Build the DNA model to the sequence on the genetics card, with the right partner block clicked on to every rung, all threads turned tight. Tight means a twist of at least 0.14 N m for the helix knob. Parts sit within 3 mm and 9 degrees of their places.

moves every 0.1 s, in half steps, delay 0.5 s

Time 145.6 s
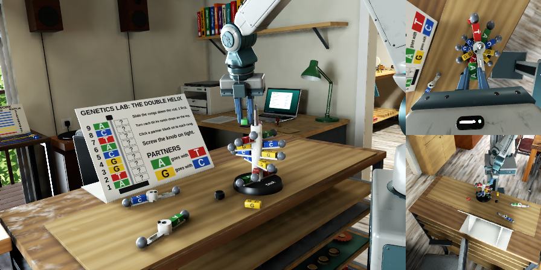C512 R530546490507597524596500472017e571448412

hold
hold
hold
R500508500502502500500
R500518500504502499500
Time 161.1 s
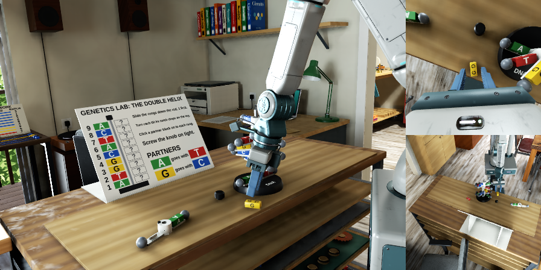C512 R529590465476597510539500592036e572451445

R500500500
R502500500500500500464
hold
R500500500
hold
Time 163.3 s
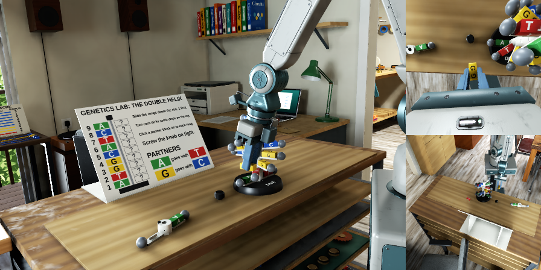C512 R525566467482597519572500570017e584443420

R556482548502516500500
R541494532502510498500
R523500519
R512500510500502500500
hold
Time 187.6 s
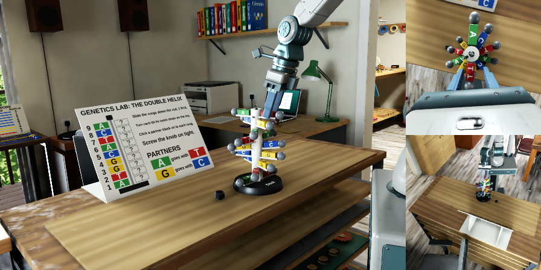C512 R545543496475596515552500586046e607438429

R407514461486568490500
R398546450487574492500
R404572449487574494500
R410590454487574496500
R420604467488574500500
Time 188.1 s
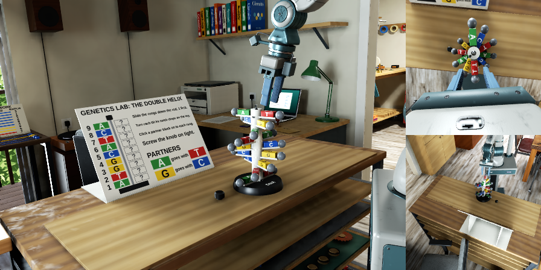C512 R540534492484597516571500570046e607438428

R433616482488572502500
R449620495488566502500
R463616507490560503500
R477598511493548505500
R488572512495534505500
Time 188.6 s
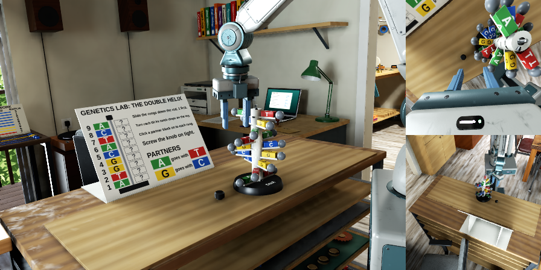C512 R516554480500600510599499511046e577446433

R494546511494522503500
R497528507496514503500
R499514504
R500504500500502502500
hold
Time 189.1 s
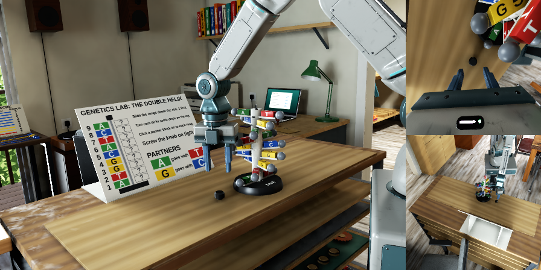C512 R506582480501600501592499462046e555460439

hold
hold
R504514497
R505528493
R503542495
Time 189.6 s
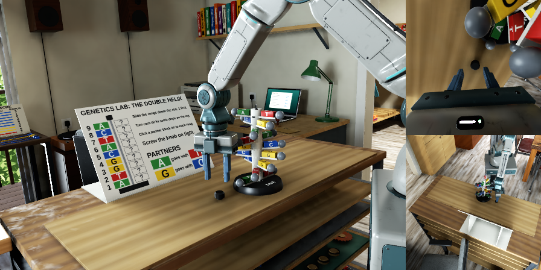C512 R506585481500600500590500457046e553462441

R502544500
R500538500
R500526500
R500514500
hold
hold
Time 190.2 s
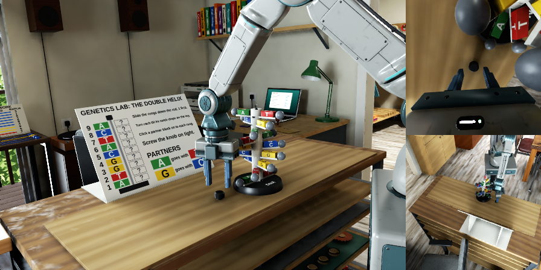C512 R507591480500600500590500457046e550466442

R500498500500500500460
R500498500500500500460
R500500500500500500460
R500500500500500500490
R500500500500500500490
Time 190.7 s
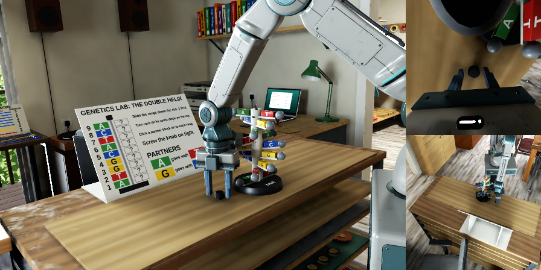C512 R507596480500600500590500457046e548468443

R500500500500500500490
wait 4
R500482500
R498462500500496500500
R479436497500480500500
R459418494500460500500
R445410496502438498500
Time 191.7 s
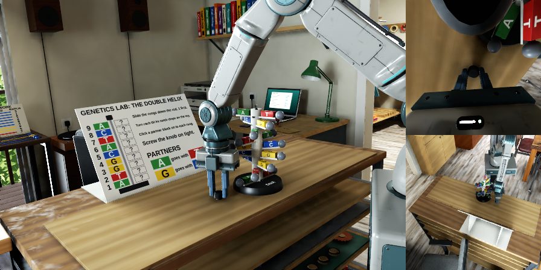C512 R507596480500600500590500457027e548468443

R449410499502420498500
R481410511500414498500
R519406521500414500500
R548402527500414500500
R563402529500414500500
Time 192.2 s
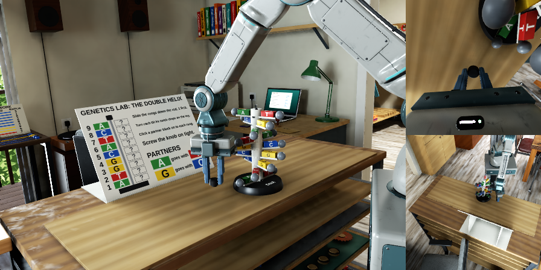C512 R501581479500600500597500476027e554462440

R569406532500416498500
R574412536500416498500
R581418541500416498500
R585426544500416498500
R585438542500422498500
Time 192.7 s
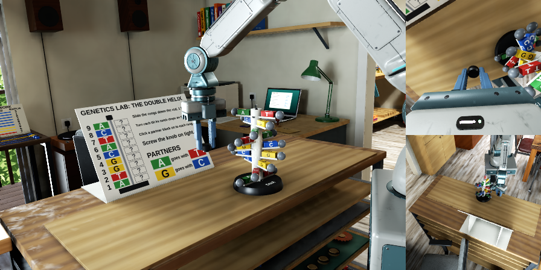C512 R502556484500600500585500552027e570451443

R578450539500432498500
R561464531500450498500
R542476522500466498500
R526484514502478500500
R517490508502486500500
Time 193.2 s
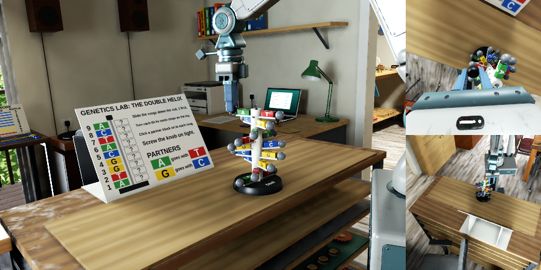C512 R523534494500600500525500597027e589443442

R508496503
R502500502500498500500
hold
hold
hold
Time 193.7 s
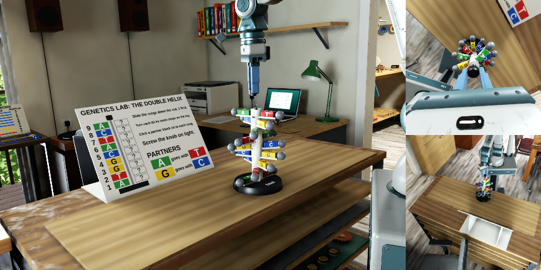C512 R536527501500600500489500599027e595441440

R498512500
R498526500
R500532500
R500530500
R500524500
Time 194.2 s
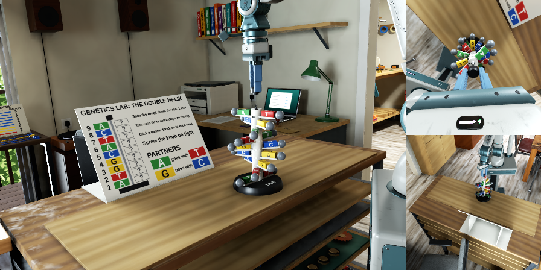C512 R536526501500600500487500599027e595441440

R500518500
R500510500
hold
hold
hold
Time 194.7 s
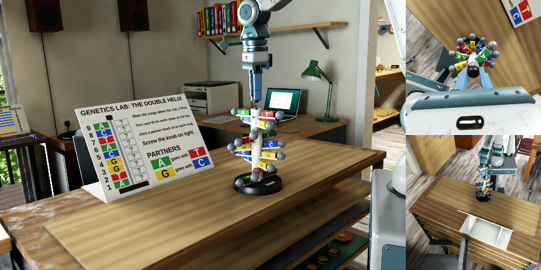C512 R536533501500600500487500599027e594442442

hold
R500502502
R500506502
R500508500
R500506500500504500500
R500502502500528500500
R500502500500558500500
R498502500500584500500
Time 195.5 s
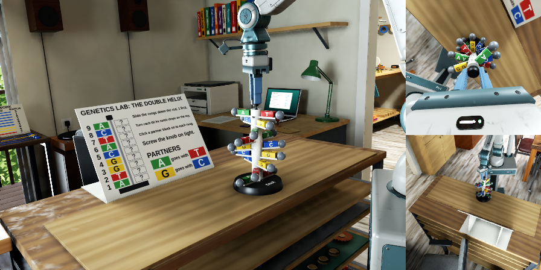C512 R536535501500600500487500599027e593442442

R498502500500600500500
R498502500500608502500
R498502500500610502500
R498502500498610502500
R498502500498610502500
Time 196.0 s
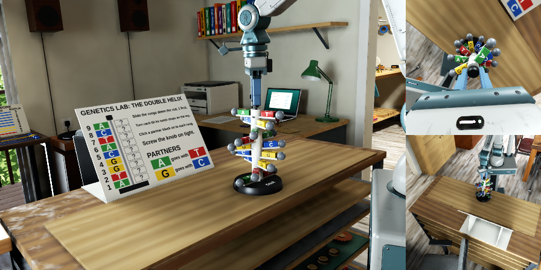C512 R536536501500600500515500599027e592442442

R498502500498610502500
R496502501500608502500
R496502503500608502500
R496502503500610502500
R496502503500610502500
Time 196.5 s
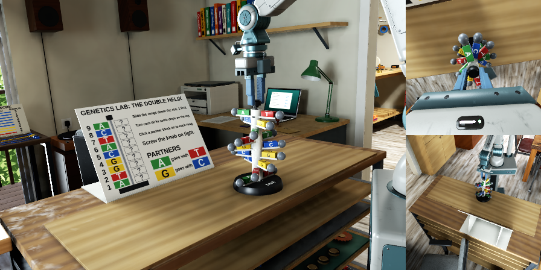C512 R536536501500600500591500542027e591443441

R496502503500608502500
R496502503500608502500
R496502503500610502500
R498502502500610502500
R498502502500606502500
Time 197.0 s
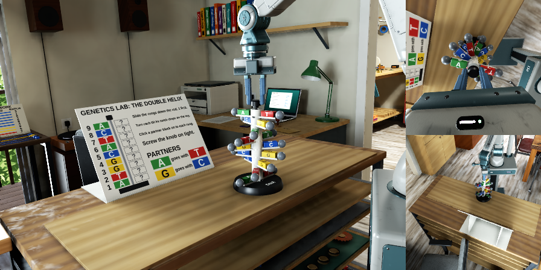C512 R536536501501600500585499447027e589443439

R498502502500594502500e486502488
R498502502500576502500
R498502502500554500500
R498502502500536500500
R498502502500518500500
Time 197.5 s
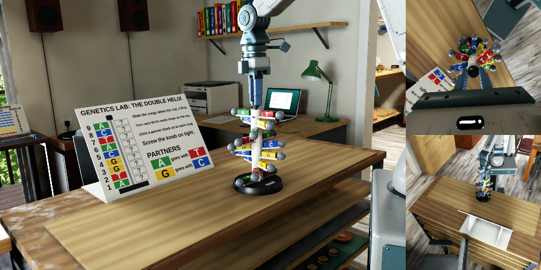C512 R536536501500600500492500400027e587443437

hold
hold
R500500500500500500500
hold
hold
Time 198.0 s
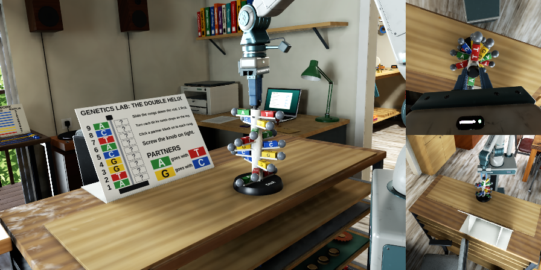C512 R536536501500600500449500414027e585443436

hold
R500500500500500500514
R500500500500500500509
hold
hold
R500500502500496500500
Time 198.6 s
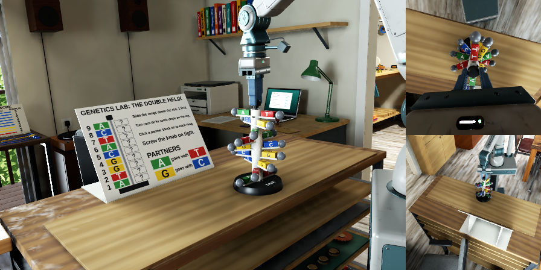C512 R536536501500600500448500414027e585443435

R498502502500474500500
R498502502500444500500
R500502502500416500500
R500500500500396500500
R500500500500386500500
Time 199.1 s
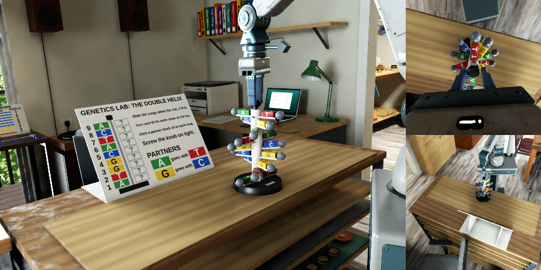C512 R536536501500600500449500414036e585443436

R500498500502384500500
R500498500502384500500
R502498498500384500500
R502500500500384498500
R500500500500384498500
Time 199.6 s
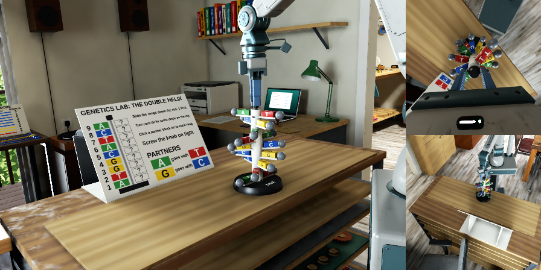C512 R536536501500600500524500403036e586443438

R500500498500386500500
R500500498500386500500
R502500500500384500500
R500500502500384498500
R500500500502384498500
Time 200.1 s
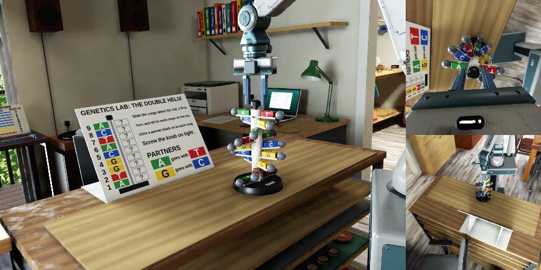C512 R536536501500600500596500473036e589443439

R500500500502384500500
R502498500500384500500
R502498500500384498500
R500500500500384498500
R498500498500384500500
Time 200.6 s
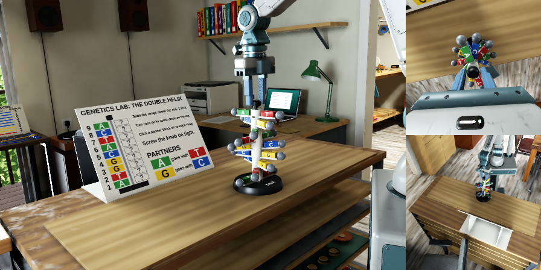C512 R536536501500600500571500571036e591443441

R500500500500384500500
R502500500500384500500
R500500500500384500500
R500500500502386500500
R500500500502398500500
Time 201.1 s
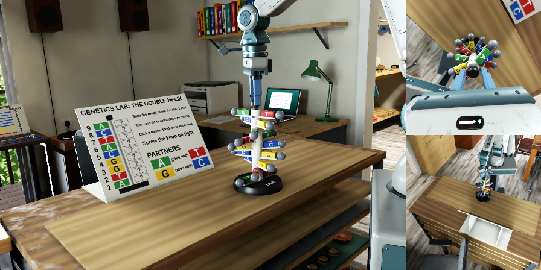C512 R536536501500600500473500596036e593442442

R502498498500414498500
R500500498500438498500
R500500500500460500464
R500500500500478500500
hold
